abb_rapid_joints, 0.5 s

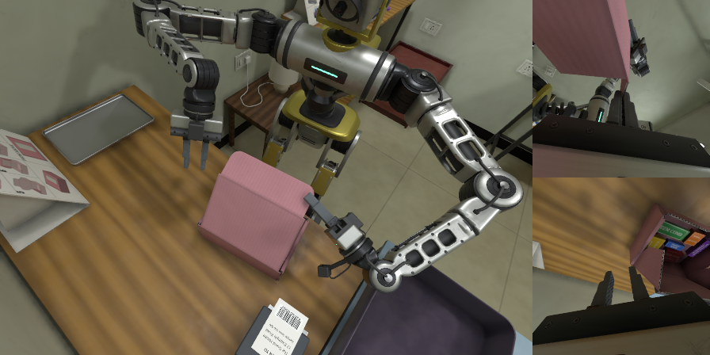R joints 100 54 -91 120 -103 75 36, 463 -166 972, 44 14 -89, -51 85 -12, 28. L joints 82 52 -104 83 11 80 3, 423 121 1006, -30 -94 15, 46 0 89, 2. Torso joints 356. Base. Camera 753 133 1500, -54 -20 -82, -48 87 11
T_ROB_R: MoveAbsJ [99.7,53.6,-91.4,120.1,-102.9,75.2,36.0], vmax, fine, tool0;
T_ROB_R: g_MoveTo 27.7;
T_ROB_L: MoveAbsJ [81.9,51.7,-103.8,82.8,10.9,79.9,2.9], vmax, fine, tool0;
T_ROB_L: g_MoveTo 1.7;
Set_torso [355.9];
Set_base [0.0,0.0,0.0];

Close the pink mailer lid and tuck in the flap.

T_ROB_R: MoveAbsJ [99.4,37.2,-90.9,93.5,-88.3,81.4,-4.9], vmax, fine, tool0;
T_ROB_L: MoveAbsJ [80.2,53.2,-100.1,84.8,-1.2,77.2,-20.6], vmax, fine, tool0;
T_ROB_L: g_MoveTo 0.0;
